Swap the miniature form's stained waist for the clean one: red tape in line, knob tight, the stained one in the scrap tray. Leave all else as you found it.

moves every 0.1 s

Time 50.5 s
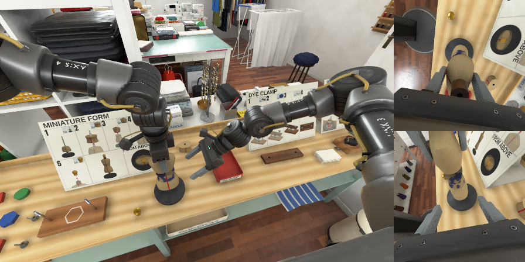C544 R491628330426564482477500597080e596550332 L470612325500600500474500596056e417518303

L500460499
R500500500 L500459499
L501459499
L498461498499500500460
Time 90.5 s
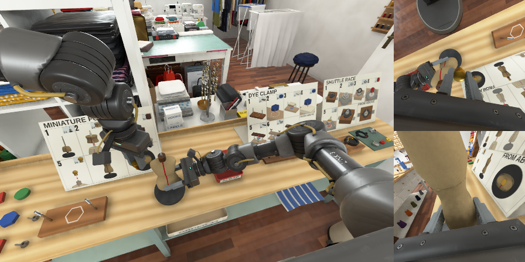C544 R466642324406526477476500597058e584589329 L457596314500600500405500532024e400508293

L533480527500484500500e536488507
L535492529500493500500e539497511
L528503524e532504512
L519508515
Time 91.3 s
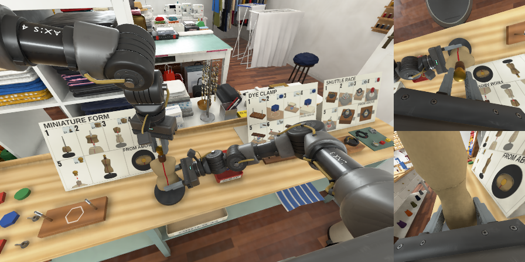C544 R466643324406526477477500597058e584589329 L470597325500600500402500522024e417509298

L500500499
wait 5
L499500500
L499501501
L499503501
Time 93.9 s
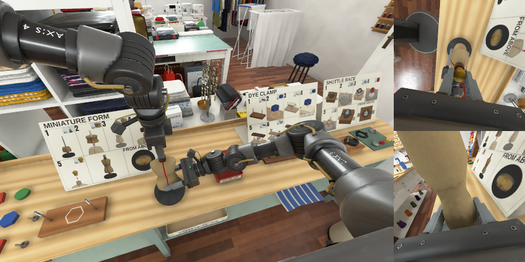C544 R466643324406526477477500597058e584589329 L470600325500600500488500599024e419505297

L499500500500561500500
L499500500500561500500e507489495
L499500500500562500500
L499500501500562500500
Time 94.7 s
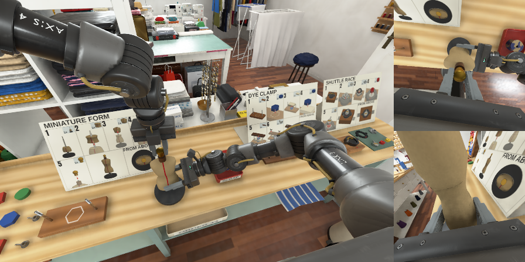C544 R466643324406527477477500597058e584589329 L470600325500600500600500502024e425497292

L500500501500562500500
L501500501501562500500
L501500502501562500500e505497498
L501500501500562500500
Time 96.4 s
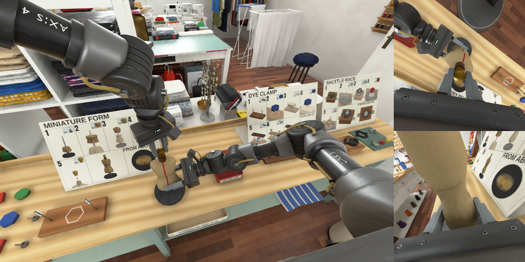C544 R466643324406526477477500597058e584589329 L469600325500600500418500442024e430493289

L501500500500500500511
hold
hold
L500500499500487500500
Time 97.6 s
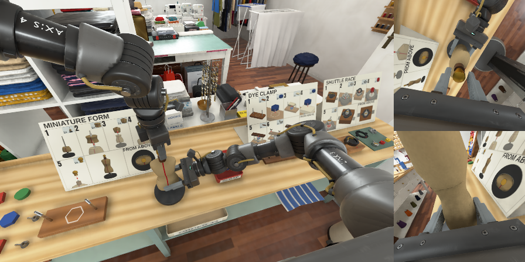C544 R466643324406526477477500597058e584589329 L470600325500600500556500417035e422500294

L500500500500439500500
L500500500500438500500e495509505
L500500499500438500500
L500500499500438500500
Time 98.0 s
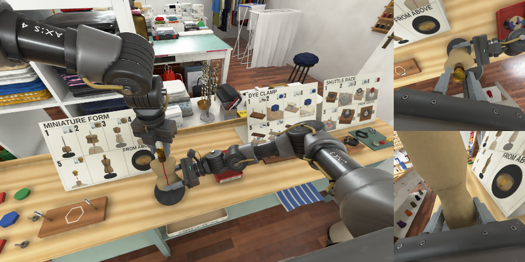C544 R466643324406526477477500597058e584589329 L470600325500600500599500486035e420504296

L500500499500438500500
L500500500500438500500
L500499500500438500500e497508504
L500500500499438500500
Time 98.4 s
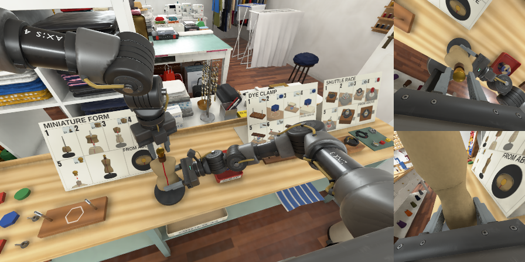C544 R466643324406527478477500597058e584589329 L470600325500600500577499564035e417508298

L500500500500438500500
L500500499500438500500
L500500499500438501500e501501501
L500500499499439500500e503497499
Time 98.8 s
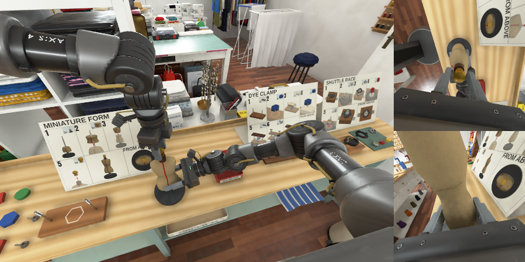C544 R466643324406527478477500597058e585589329 L470600325500600500504500600035e416512300

L501499500500438500500
L500500500500438500500e500499499
L499500500500438500500
L499500499500438500500e499503501
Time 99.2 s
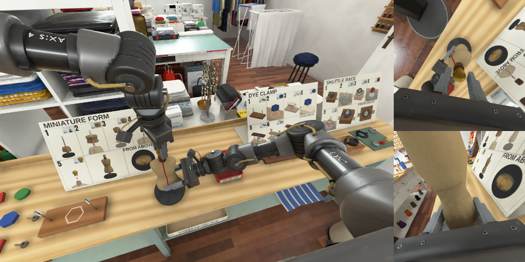C544 R466642324406526478477500597058e584589329 L470600325500600500429500570035e417511299

L500500499500437500500
L500500499500450500500
L500500500500474500500
L500499500500492500500
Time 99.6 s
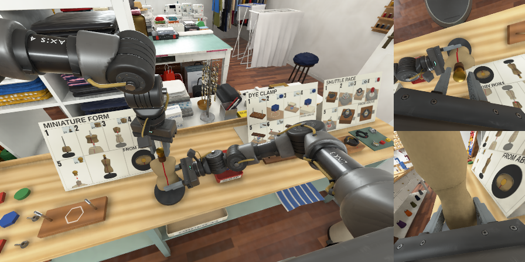C544 R466642324406527478477500597058e584589329 L470600325500600500402500522035e416514300

hold
L500500499500500500465
hold
hold
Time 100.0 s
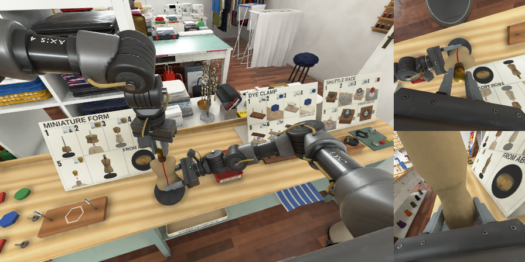C544 R466642324406526478477500597058e584589329 L470600325500600500402500521025e416514301

hold
L500500500500513500500
L500500500500535500500e502492497
L500500500500553500500
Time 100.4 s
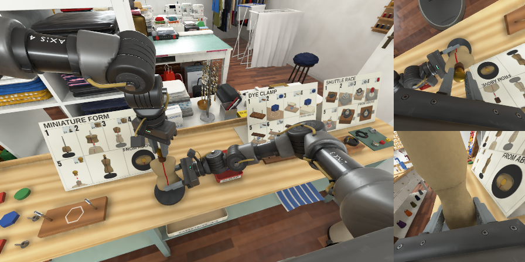C544 R466643324406526478477500597058e584589329 L470600325500600500413500548024e416513300

L500500500500560500500
L500500500500562500500e504489495
L500500500500562500500
L500500500500562500500
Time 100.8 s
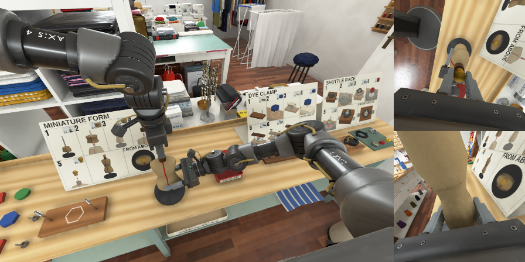C544 R466643324406527478477500597058e584589329 L470600325500600500477500597024e418509299

L500500500500562500500e505489495
L500500500500562500500
L500500500500562500500
L500500500500562500500e507489494
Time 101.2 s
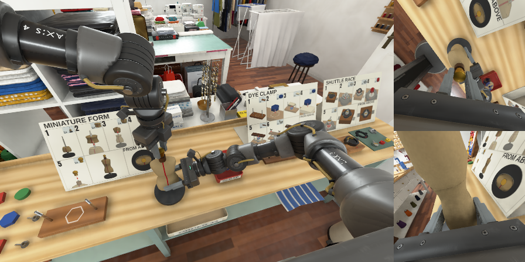C544 R466643324406527478477500597058e584589329 L470600325500600500557500582024e419505297

L500500500500562500500
L500500500500562500500
L500500500500562500500
L500500500500563500500e510488494
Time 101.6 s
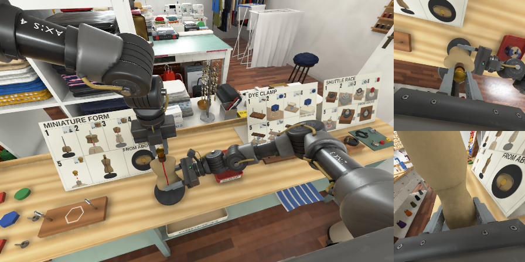C544 R466643324406527478477500597058e584589329 L470600325500600500599500513024e422501294

L500500500500562500500
L500500500500562500500
L500500500500562500500
L500500500500562500500e511490493
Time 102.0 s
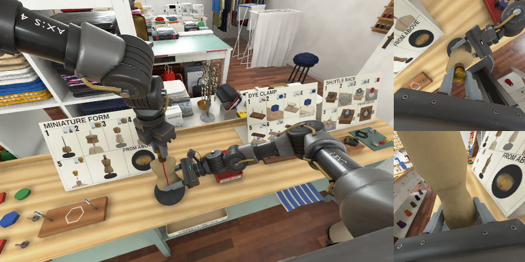C544 R466643324406527478477500597058e584589329 L470600325500600500576500435024e425497292

L500500500500562500500
L500500500500562500500
L500500500500561500500e504497498
L500500500500561500500
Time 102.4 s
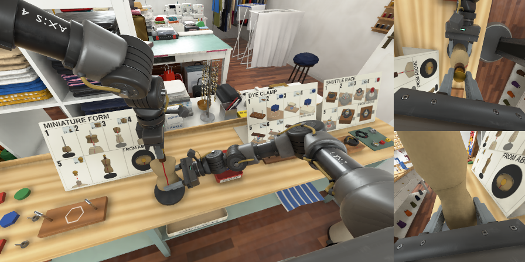C544 R466643324406527478477500597058e584589329 L469600325500600500503500400024e429494290

L500500500500562500500e498502501
L500500500500550500500
L500500500500528500500
hold
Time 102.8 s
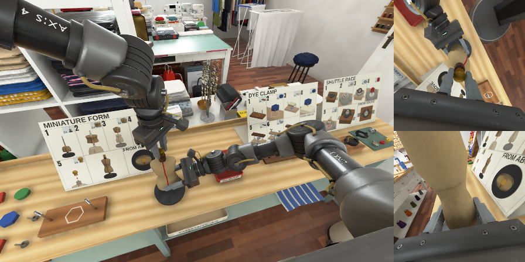C544 R466642324406527478477500597058e584589329 L470600325500600500449500414024e429494290

hold
hold
L500500500500500500515
L500500500500500500511
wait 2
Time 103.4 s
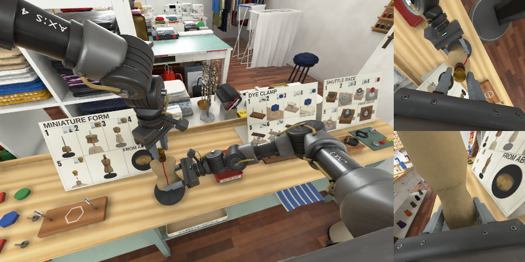C544 R466642324406526478477500597058e584589329 L470600325500600500449500414035e429494290

hold
L500500499
L500500499500487500500
L500500499500465500500
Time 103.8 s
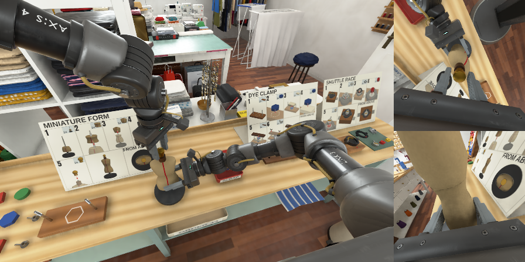C544 R466642324406526478477500597058e584589329 L470600325500600500459500409035e428494290

L500500500500447500500
L500500500501440500500
L500500500501439500500
L500500499500438500500e492509506
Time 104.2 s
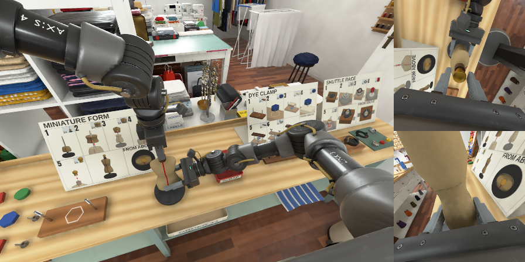C544 R466642324406526478477500597058e584589329 L470600325500600500537500407035e424498293

L500500499500438500500
L500500500500438500500
L500500500500438500500
L500500500500437500500e494509505
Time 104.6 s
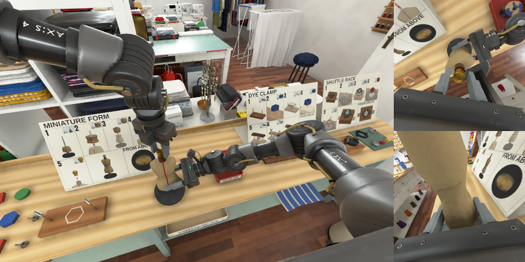C544 R466643324406526478477500597058e584589329 L470600325500600500594500465035e421502295

L500500499500438500500
L500499499500438500500
L500499499500438500500
L500500500500438500500e496510505
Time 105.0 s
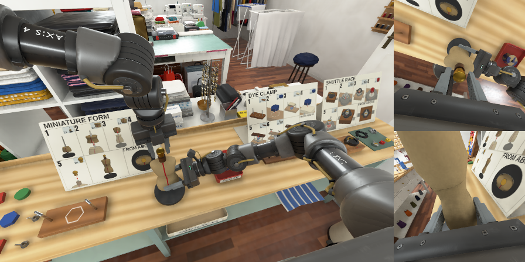C544 R466643324406526478477500597058e584589329 L470600325500600500588500547035e418506297

L500500500500439500500
L500500499500438500500
L500500499500438500500
L500500499500438500500e498509504
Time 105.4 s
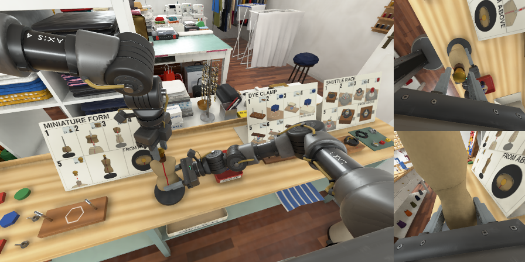C544 R466643324406526478477500597058e584589329 L469600325500600500524500597035e416511299

L500500499500438500500e500504502
L500500499500439500500e502498499
L501500499500439500500
L501500500499438500500e502497499
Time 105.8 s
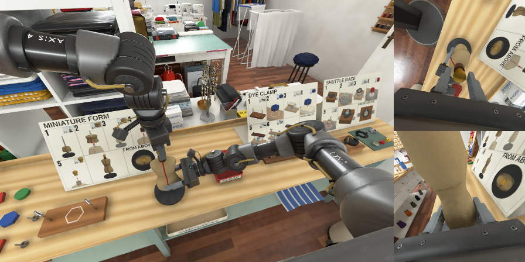C544 R466642324406526478477500597058e584589329 L470600325500600500445500583035e416511300

L500500500499438500500
L499499500500439500500e499502501
L500500500500451500500
L500500500500473500500
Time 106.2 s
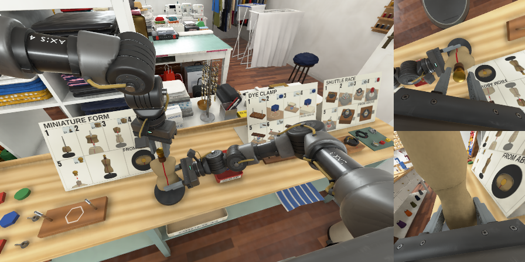C544 R466643324406526478477500597058e584589329 L470600325500600500403500525035e416513300

hold
hold
L500500499500500500465
hold
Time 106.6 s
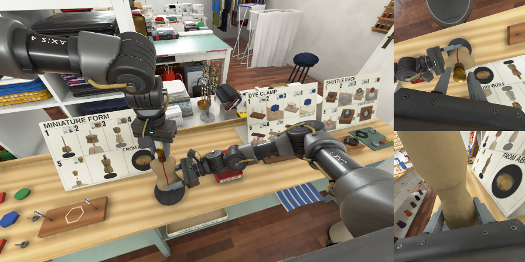C544 R466643324406526478477500597058e584589329 L470600325500600500402500521030e416513300

hold
hold
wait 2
L500499500500513500500
L500499500500535500500
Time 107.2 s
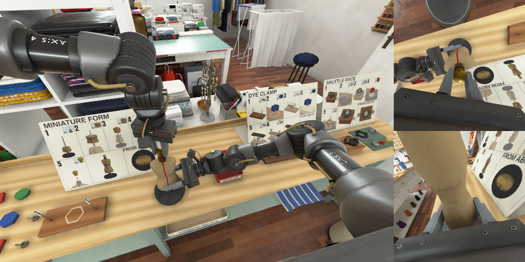C544 R466643324406526478477500597058e584589329 L470600325500600500403500526024e416513300

L500499500500553500500e503489495
L500499500500561500500
L500499500500562500500
L500499500500562500500e504488494
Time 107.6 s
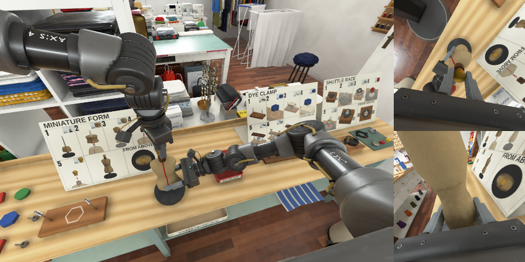C544 R466643324406526478477500597058e584589329 L470600325500600500448500586024e418509299

L500499500500562500500
L500499500500562500500
L500499500500562500500e505488494
L500499499500562500500
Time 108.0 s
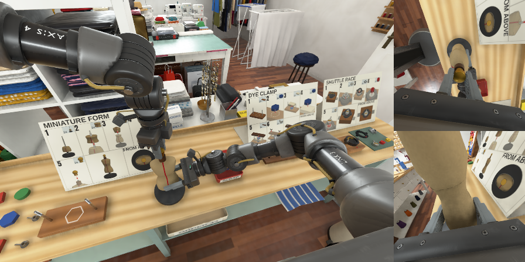C544 R466642324406526478477500597058e584589329 L470600325500600500529500596024e420505297

L500499499500562500500
L500500499500562500500e507488494
L500500499500562500500
L500500499500561500500
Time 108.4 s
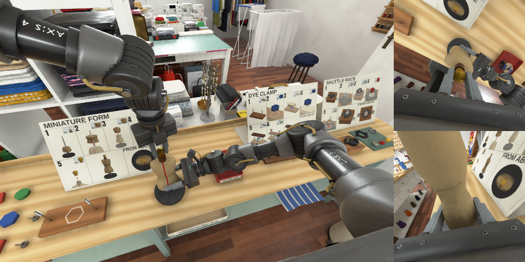C544 R466643324406526478477500597058e584589329 L470601325500600500590500543024e422501294

L500500499500562500500
L500500499500562500500e510489493
L500500499500563500500
L500500499500561500500
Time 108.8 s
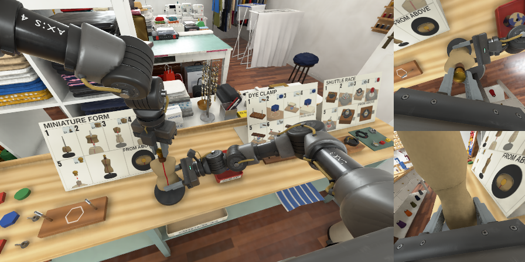C544 R466643324406526478477500597058e584589329 L470600325500600500592500461024e425497292

L500500500500561500500
L500500500500562500500
L500500500500562500500e505496498
L500500500500562500500
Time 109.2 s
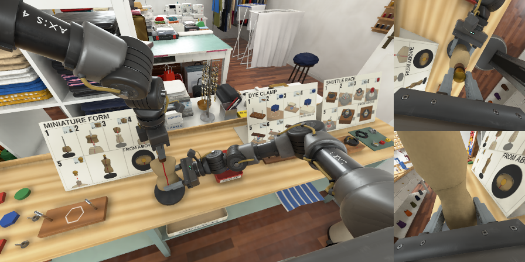C544 R466643324406526478477500597058e584589329 L470601325500600500533500406024e428494290

L500500500500562500500e500500500
L500500500500562500500
L500500500500550500500e499502501
L500500500500527500500
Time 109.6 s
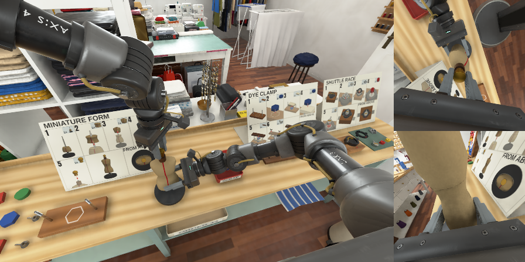C544 R466643324406526478477500597058e584589329 L470601325500600500456500410024e429494290

L500500500500509500500
hold
hold
L500500500500500500514
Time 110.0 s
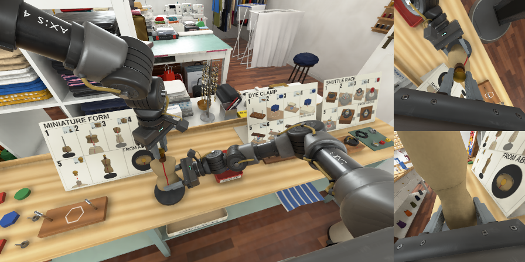C544 R466643324406526478477500597058e584589329 L470601325500600500449500414024e429494290

L500500500500500500511
hold
hold
L500500499500496500500
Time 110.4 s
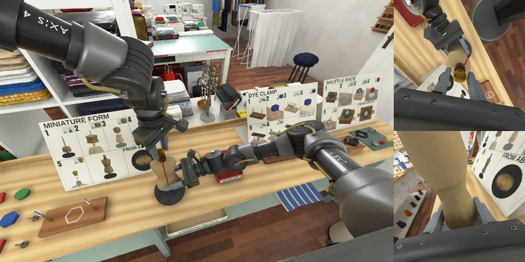C544 R466643324406526478477500597058e584589329 L470601325500600500449500414035e429494290

L500499499500476500500
L500499500500455500500
L500500500500442500500
L500500500501439500500
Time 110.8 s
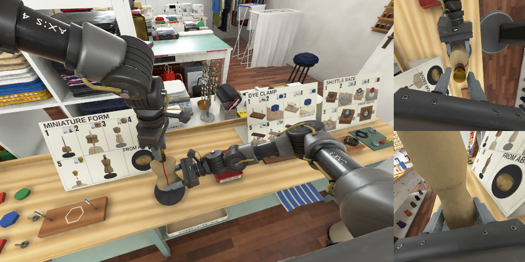C544 R466643324406526478477500597058e584589329 L470600325500600500496500400035e426497292

L500500499500438500500e492509506
L500499499500438500500
L500500499500437500500
L501500500500438500500
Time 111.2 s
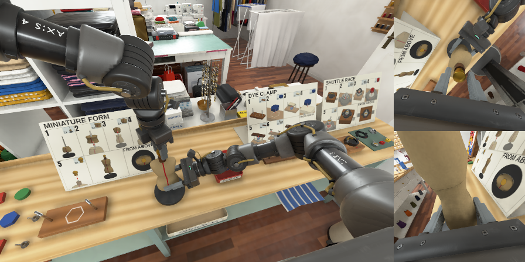C544 R466643324406526478477500597058e584589329 L469601325500600500572500430035e422501294

L500500500500438500500e495510505
L500500500500438500500
L500500499500438500500
L500500499500438500500
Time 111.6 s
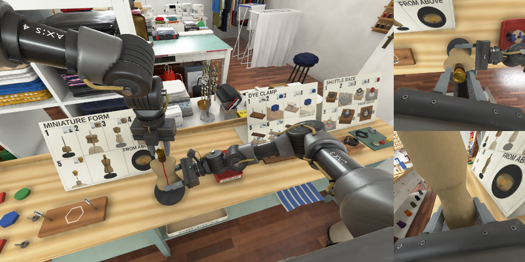C544 R466643324406526478477500597058e584589329 L470600325500600500600500507035e419505296

L500500499500438500500e497509505
L501500499500438500500
L501500499500438500500
L500500500500439500500
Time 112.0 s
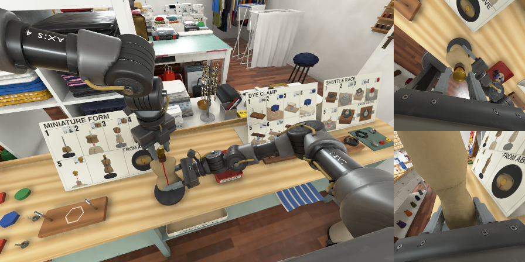C544 R466643324406526478477500597058e584589329 L470601325500600500562500578035e417509298

L499500500500438500500
L500500500499438500500e498509504
L501500499499437500500e502499500
L501500499500438500500
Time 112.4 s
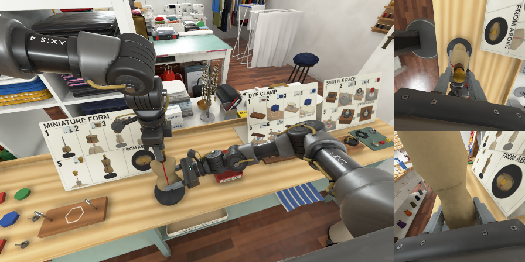C544 R466643324406526478477500597058e585589329 L470601325500600500483500599035e416512300

L500499499500438500500e499502501
L499500500500438500500e500499499
L499499501500438500500e501498499
L500500499500442500500
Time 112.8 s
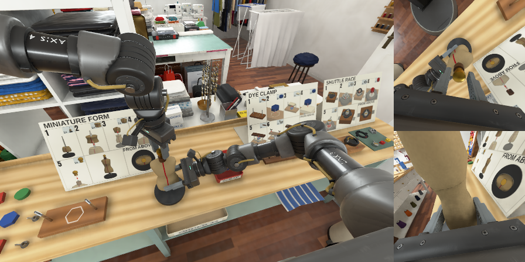C544 R466643324406526478477500597058e585589329 L470600325500600500415500553035e417512300

L500500499500462500500
L500500500500483500500
hold
L501500499500500500465
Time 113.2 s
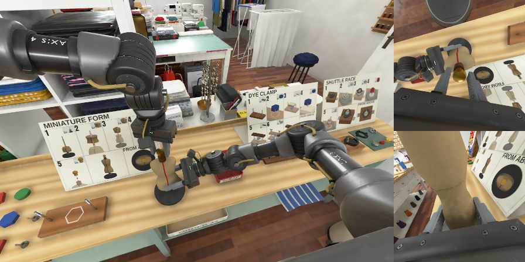C544 R466643324406526478477500597058e584589329 L470600325500600500402500521035e416513300

hold
hold
hold
L500500500500504500500
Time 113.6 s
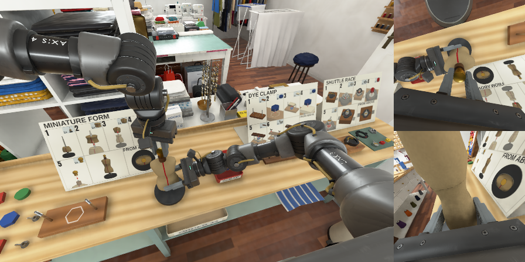C544 R466643324406526478477500597058e584589329 L470601325500600500402500522024e416513300

L500500500500523500500e502494497
L500500500500545500500
L500500500500559500500
L500500500500562500500e504489496
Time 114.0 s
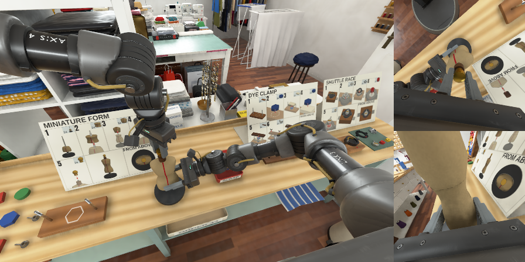C544 R466642324406526478477500597058e584589329 L470600325500600500424500565024e417511299

L500500500500562500500
L500500500500562500500
L500500500500561500500e506489494
L500500500500561500500
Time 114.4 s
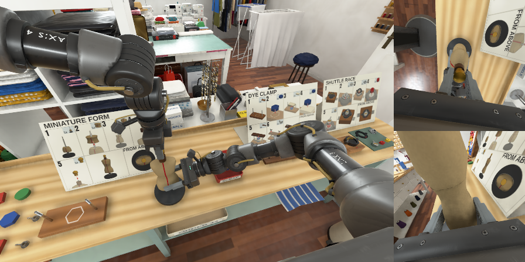C544 R466643324406526478477500597058e584589329 L470601325500600500498500600024e419507297

L500500500500562500500
L500500500500562500500e507489495
L500500500500562500500
L500500500500562500500
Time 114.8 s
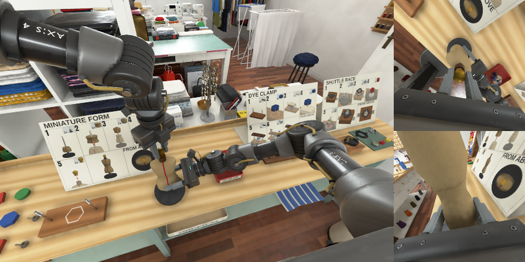C544 R466643324406527478477500597058e584589329 L470601325500600500573500569024e421502295

L500500500500562501500e509489494
L500500500500562500500
L500500500500562500500
L499500500500561500500e511489493
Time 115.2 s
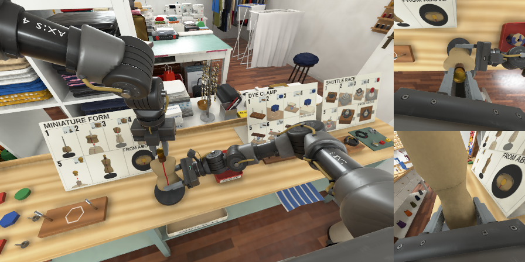C544 R466643324406527478477500597058e584589329 L470601325500600500600500491024e424499293

L500500500500561500500
L500500500501562500500
L500500500501562500500
L500500500500562500500e505496497
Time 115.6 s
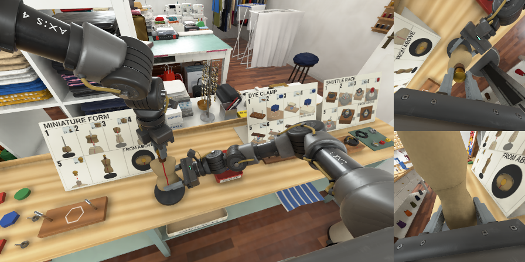C544 R466643324406527478477500597058e584589329 L470601325500600500560500420024e428495291

L500500500500561500500
L500500500500562500500e499501501
L500500500500562500500
L500500500500558500500e500500500
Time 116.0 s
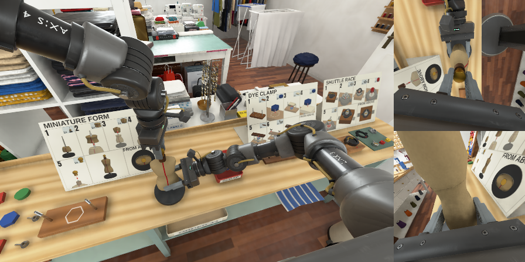C544 R466643324406526478477500597058e584589329 L470601325500600500481500402024e428494290

L500500500500539500500
hold
hold
hold
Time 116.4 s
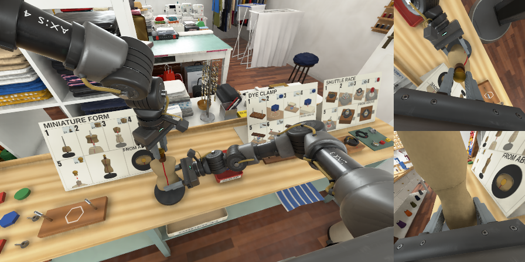C544 R466643324406526478477500597058e584589329 L470601325500600500450500414024e429494290

L500500500500500500514
L500500500500500500511
hold
hold
